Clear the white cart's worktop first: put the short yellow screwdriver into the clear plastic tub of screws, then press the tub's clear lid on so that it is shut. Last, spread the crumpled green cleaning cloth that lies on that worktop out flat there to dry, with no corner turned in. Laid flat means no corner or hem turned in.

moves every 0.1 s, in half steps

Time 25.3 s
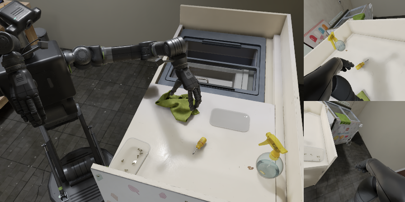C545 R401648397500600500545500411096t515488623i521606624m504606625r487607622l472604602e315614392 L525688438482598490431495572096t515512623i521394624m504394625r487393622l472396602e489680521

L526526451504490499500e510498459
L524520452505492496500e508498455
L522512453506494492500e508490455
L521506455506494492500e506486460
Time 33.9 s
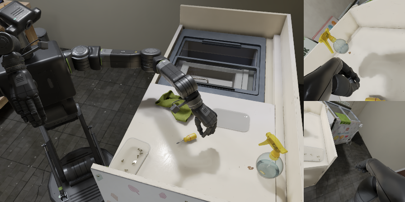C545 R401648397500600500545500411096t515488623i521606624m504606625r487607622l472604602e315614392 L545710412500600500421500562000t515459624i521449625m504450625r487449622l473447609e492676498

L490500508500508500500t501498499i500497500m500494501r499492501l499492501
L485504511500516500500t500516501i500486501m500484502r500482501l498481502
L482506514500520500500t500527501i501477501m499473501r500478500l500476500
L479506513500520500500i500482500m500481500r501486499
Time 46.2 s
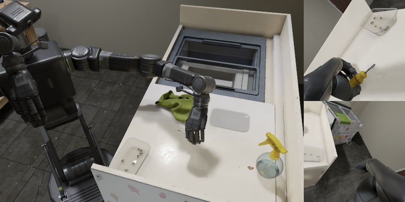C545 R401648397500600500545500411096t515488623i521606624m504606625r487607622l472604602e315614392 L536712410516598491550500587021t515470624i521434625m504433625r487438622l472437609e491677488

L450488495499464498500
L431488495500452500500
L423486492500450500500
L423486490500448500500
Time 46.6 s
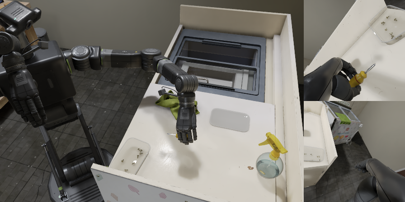C545 R401648397500600500545500411096t515488623i521606624m504606625r487607622l472604602e315614392 L524710409519598496522499598021t515470624i521434625m504433625r487438622l472437609e492678502

L422488488499448503500
L425488489499446503500
L425488489501446502500
L425486491500446500500e501490485
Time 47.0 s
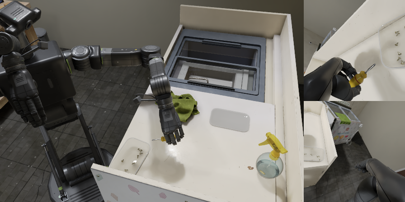C545 R401648397500600500545500411096t515488623i521606624m504606625r487607622l472604602e315614392 L509708407519598504484500599021t515470624i521434625m504433625r487438622l472437609e492677505

L425488489500448500500
L427488488500448500500
L427488488501446502500t501491498i499506498m501505498
L427486490501446502500
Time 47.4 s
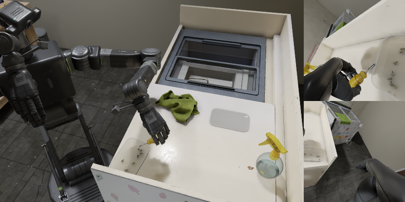C545 R401648397500600500545500411096t515488623i521606624m504606625r487607622l472604602e316614392 L494706405516598510449500586021t515470624i521434625m504433625r487438622l472437609e492676496

L425486491500446500500
L427490490500446500500
L431494489500448500500e483486417
L439504488503454501500e482478428
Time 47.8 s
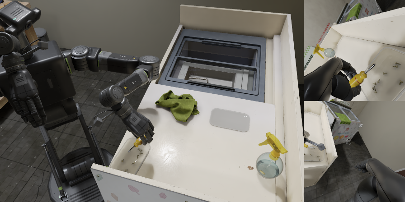C545 R401648397500600500545500411096t515488623i521606624m504606625r487607622l472604602e316614392 L480705403512598514421501561021t515470624i521434625m504433625r487438622l472437609e489675480

L450516489503462501500e482480440
L465532490503476501500e484488459
L478544490e491492478
L487550492e498496494
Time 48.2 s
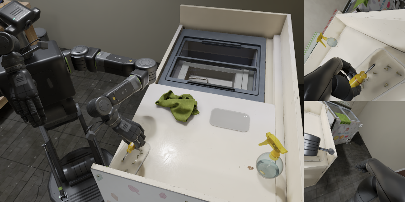C545 R401648397500600500545500411096t515488623i521606624m504606625r487607622l472604602e316613392 L472711401508598517411500545021t515470624i521434625m504433625r487438622l472437609e486672471

L491552492e498508494
L493550492e498516494
L496544493
L496526495
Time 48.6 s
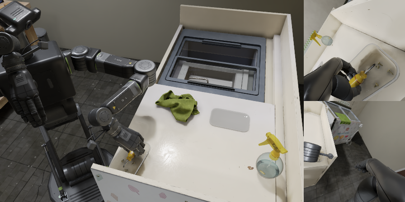C545 R401648397500600500545500411096t515488623i521606624m504606625r487607622l472604602e316614392 L471722399508598518411499545021t515470624i521434625m504433625r487438622l472437609e486674470

hold
hold
hold
hold
L498498501499500498500t500493498i500504499m500503499
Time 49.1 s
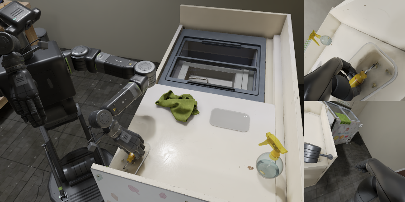C545 R401648397500600500545500411096t515488623i521606624m504606625r487607622l472604602e316614392 L471723399508598517411499545021t515470624i521434625m504433625r487438622l472437609e486675470

Lt500498500i500501500m500501500
Lt500501500i500499500m500499500r500499500
Lt500501500i500499500m500499500r500498500l500498500
Lt500501500i500498500m500498500r500497500l500497500
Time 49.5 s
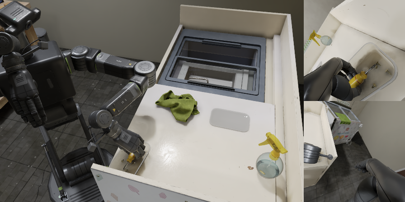C545 R401648397500600500545500411096t515488623i521606624m504606625r487607622l472604602e316614392 L471723398509598517411500545025t515472624i521433625m504432625r487437622l472436609e486675469

Lt500502500i500498500m500497500r500497500l500496500
Lt500507500i500494500m500494500r500493500l500493500
Lt500508500i500494500r500490500l500489500
Li500496500m500497500
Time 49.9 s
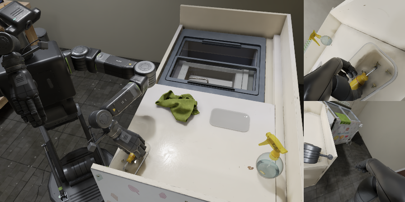C545 R401648397500600500545500411096t515488623i521606624m504606625r487607622l472604602e316614392 L471723398509598517411500545037t515479624i521427625m504426625r487428622l472426609e486675469

hold
L496492501l500499500
L496472501
L496448501
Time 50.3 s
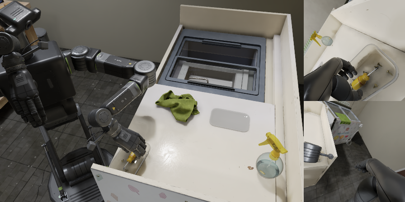C545 R401648397500600500545500411096t515488623i521606624m504606625r487607622l472604602e316614392 L471720398509598517411500545039t515480624i521426625m504426625r487425622l472423609e486674469

L497432503e501452502
L496424501e498432501
Re500500500 L498430501e497432503
L498442501e494446502
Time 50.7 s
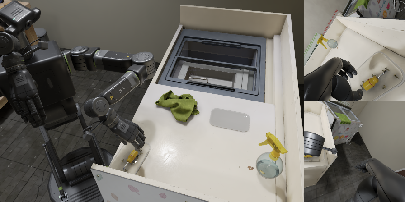C545 R401648397500600500545500411096t515488623i521606624m504606625r487607622l472604602e316614392 L471706399509598517411500545039t515480624i521426625m504426625r487425622l472423609e485663470

L498466501e496470501
L496484501
hold
hold
hold
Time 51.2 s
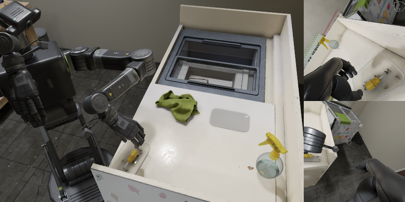C545 R401648397500600500545500411096t515488623i521606624m504606625r487607622l472604602e316614392 L471703399509598517411500545039t515480624i521426625m504426625r487425622l472423609e485659470

L520498510500504500500t500506500i500494500m500495500r500494500l500494500
L544496519501508497500t500510500i500489500m500490500r500489500l500490500
L571496531503512495500t500509500r500491500
L587496539504516494500i500495500
